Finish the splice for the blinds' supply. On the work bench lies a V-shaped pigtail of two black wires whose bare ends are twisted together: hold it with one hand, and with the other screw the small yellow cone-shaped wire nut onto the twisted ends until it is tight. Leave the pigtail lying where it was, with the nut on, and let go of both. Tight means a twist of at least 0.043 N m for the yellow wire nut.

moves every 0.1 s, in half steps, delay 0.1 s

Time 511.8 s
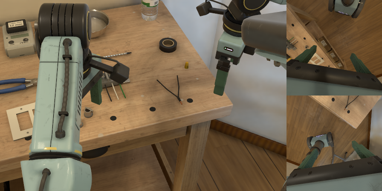C545 R550643408500600500544500590110e624588419 L472639367500600499456500410110e480613300

hold
R500504500 L500504500
R500516500e500516500 L500516500e500516500
R500530500e500530500 L500530500e500530500
R500542500e500540500 L500542500e500542500
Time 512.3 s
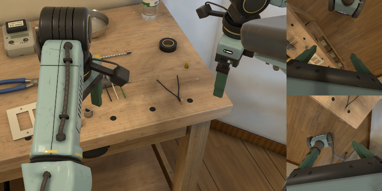C545 R550646408500600500544500590110e624589419 L472642367500600499456500410110e480614300

R500550500e499546503 L500550500e499548498
R500548500e499544503 L500548500e499546498
R500540500e500538500 L500540500e500538500
R500538500e500538500 L500538500e500538500
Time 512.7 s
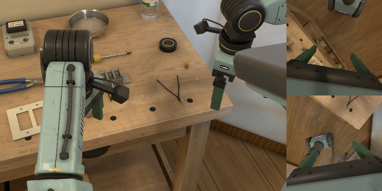C545 R550656408500600500544500590110e624599419 L472652368500600499456500410110e480624300

R500536500e500538500 L500536500e500536500
R500534500e500536500 L500534500e500536500
R500534500e500536500 L500534500e500536500
R500536500e500536500 L500536500e500536500
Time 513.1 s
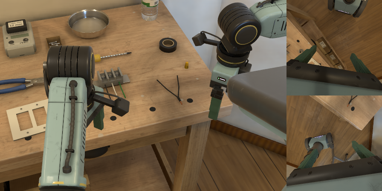C545 R550664408500600500544500590110e624607419 L472660367500600499456500410110e480632300

R500536500e500536500 L500536500e500536500
R500534500e499536498 L500534500e500534500
R500530500e501536497 L500530500e503532501
R500518500e501524497 L500518500e504522503
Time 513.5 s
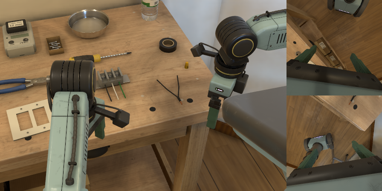C545 R550672408500600500544500590110e624615419 L472667367500600499456500410110e480640300

hold
hold
R500502500
hold
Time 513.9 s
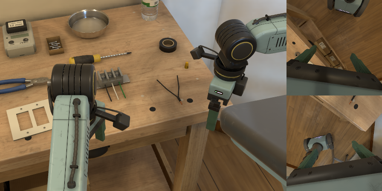C545 R550673408500600500544500590110e624618419 L472669367500600499456500410110e480643300

hold
R495506512500506500460 L505504513512498496460e491504491
R489510526500512500460 L512506530525496491460e481510478
R481514540500518500460 L518508545537494489460e473516471
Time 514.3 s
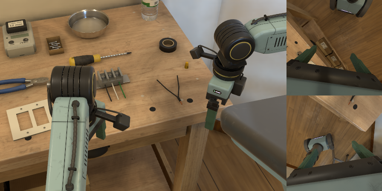C545 R549674410500600500547500588102e624618419 L473669370502600505457506410102e480643299

R477518546500524500460 L522510554544492485460e472532470
R476520552500526500460 L525508559550492482460
R476518552502526499464 L525506559550492484464
R476518552502526499500 L525504559550492484500
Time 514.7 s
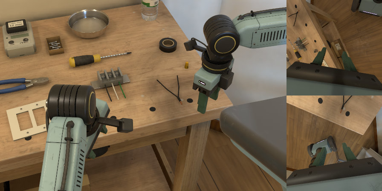C545 R544678420500600499562501579045e620617420 L477671381511592538464540415045e475650294

R476518552501524502500 L523504558550492484500
R476520552501524502500 L522502557550492484500
R476520552500526500500 L523502556550492484500
R476522552502526499500 L522502554550492484500
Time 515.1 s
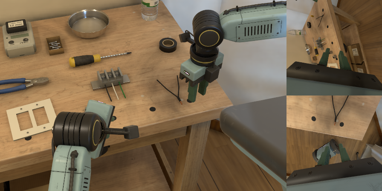C545 R539682431500600500575500566030e613615422 L482672394517569570475572435030e474665290

R475524550503526501500 L521500555550492484500
R478528548501526502500 L520498553550492484500
R481532544500526500500 L521498552550492484500
R483540539500526500500 L520498550550492484500e549562506
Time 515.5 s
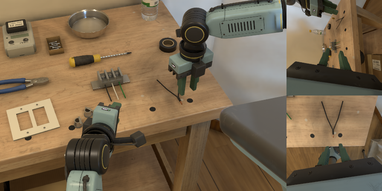C545 R534688442500600499587500549030e604614423 L487672406518537591488593465030e480681288

R485544531501524502500 L519498547549492485500
R491538521503518501500 L515498535539494488500
R495528512503512501500 L511500524527496492500
R497514504500506500500 L504500512515498494500
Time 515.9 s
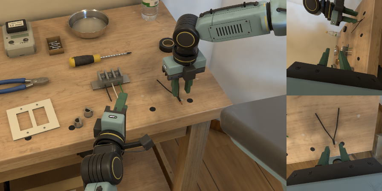C545 R531696448500600500594500534030e597615425 L490672415516504599499600496030e490692291

hold
R500500500
hold
R500502500501500502492
R500504500
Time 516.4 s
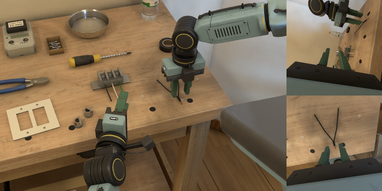C545 R531697448500600500594500533030e596616425 L491672416515500599501600500030e492694291

R500508500
R498512501
R499512503
R501510502500502500500
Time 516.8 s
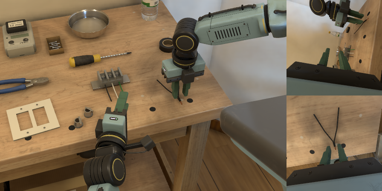C545 R530699448500600500594500533022e596617426 L491672416515500599501600500030e492694291

R500512500
R500512500
R500510500
R500510500
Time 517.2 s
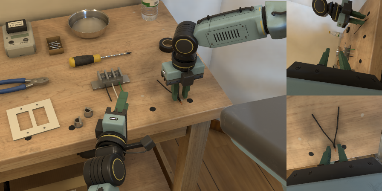C545 R530702448500600500595500532022e595617426 L491672416515500599500600500030e492694291

R500512500
R500512500
R500510500
R500500500
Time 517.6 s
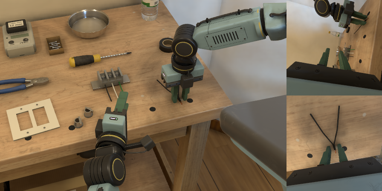C545 R530704448500600500595500532022e595618426 L491672416515500599500600500030e492694291

hold
hold
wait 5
R500500500500500500478
hold
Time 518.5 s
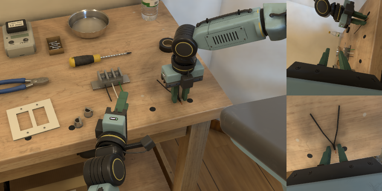C545 R530704448500600500595500532022e595618426 L491672416515500599500600500030e492694291

hold
hold
hold
hold
R500482500
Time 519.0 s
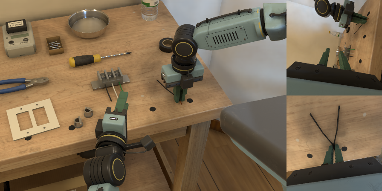C545 R530704448500600500595500532008e595618426 L491672416515500599500600500030e492694291

R497464499500498500500
R487446489500486500500
R473436480500472500500
R460442467500458500500
